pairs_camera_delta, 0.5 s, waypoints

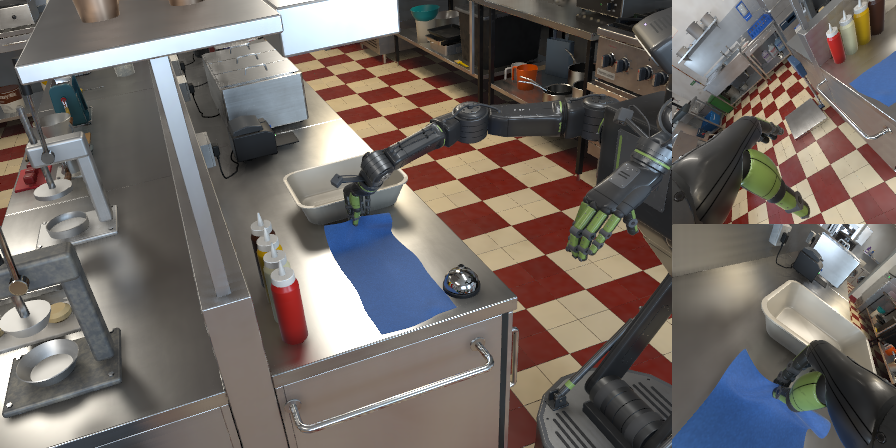R 49 -13 1668, 1 87 48, -39 -44 81, 0, tips 15 37 125, 21 51 126, 7 52 126, -13 47 122, -28 49 110. L 450 23 1022, 12 85 52, 94 -26 20, 96, tips 15 12 123, 21 -106 124, 4 -106 125, -13 -107 122, -28 -104 102. Camera 1836, -12 -85 -52

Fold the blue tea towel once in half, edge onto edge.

R: position x=+20 y=+2 z=-80 thumb thumb_x=+6 thumb_y=+45 thumb_z=-26 index index_x=-3 index_y=-25 index_z=-13 middle middle_x=-2 middle_y=-13 middle_z=-7 ring ring_x=+0 ring_y=+1 ring_z=+0 little little_x=+0 little_y=+1 little_z=+0 | L: position x=+0 y=+0 z=+0
